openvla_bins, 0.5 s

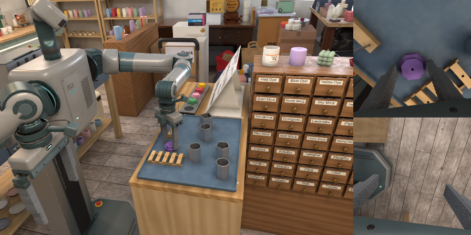R -290 194 651, 5 86 50, -18 50 -85, 128. L -27 115 1164, 6 86 50, 66 35 -67, 59. Camera 715, -6 -86 -50

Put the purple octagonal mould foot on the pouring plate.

128 128 128 128 128 128 255 127 128 127 128 128 128 60
